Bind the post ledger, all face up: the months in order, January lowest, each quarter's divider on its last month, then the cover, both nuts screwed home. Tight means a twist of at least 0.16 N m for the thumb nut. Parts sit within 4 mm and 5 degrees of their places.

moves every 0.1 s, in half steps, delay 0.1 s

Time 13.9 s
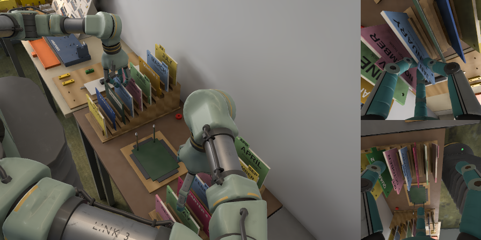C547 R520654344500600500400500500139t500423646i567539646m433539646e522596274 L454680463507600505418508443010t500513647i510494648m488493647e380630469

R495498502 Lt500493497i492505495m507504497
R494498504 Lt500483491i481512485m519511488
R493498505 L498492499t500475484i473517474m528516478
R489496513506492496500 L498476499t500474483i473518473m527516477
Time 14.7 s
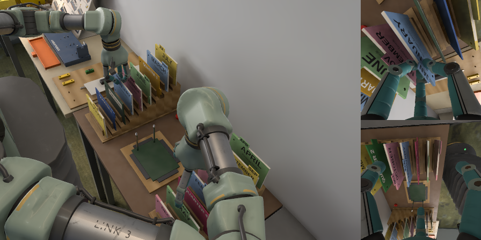C547 R517653348503600504400503493139t500423646i567539646m433539646e522597275 L454676463507600505418508443001t500511646i504495645m493495644e381627471

R432484587542444469500 L537356443497496501500e574400521
R427484593545440469500 L551370425490486502500e589410509
R428484596545440469500 L561396409483476503500
R424484599545440469500 L568436400471460504500
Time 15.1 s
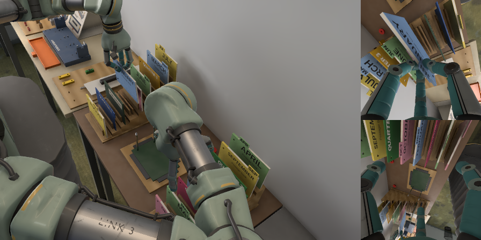C547 R508651361514596526407522469139t500423646i567539646m433539646e523602280 L459656456507600504419508442001t500511646i504495645m493495644e390613474

R425484601545440469500 L569468396462448504500
R425486601545440469500 L564492407455440505500
R425486601546440467500 L552504423452436503500e539526479
R428488600543442468500 L540510442452434503500e514540485
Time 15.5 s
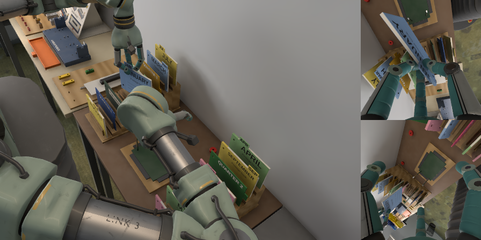C547 R498649377516584552426545450139t500423646i567539646m433539646e522612287 L469648440506599489435495424001t500511646i504495645m493495644e402606472

R432494600542444469500 L529512454450432502500e494548490
R447506599538450472500 L524514461451432505500e484550492
R464522594535456475500 L521514466451432505500
R480536586529462478500 L519514467453436504500
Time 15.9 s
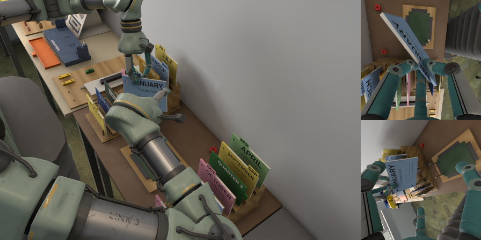C547 R488648393510568572452567443139t500423646i567539646m433539646e518625294 L476650431511594467465473410001t500511646i504495645m493495644e403612470

R492542579525468481500 L517512470459442502500
R496540563520476487500 L512508475468456502500
R499532547514482489500e480534508 L508504484478470500500
R497520528 L503500490
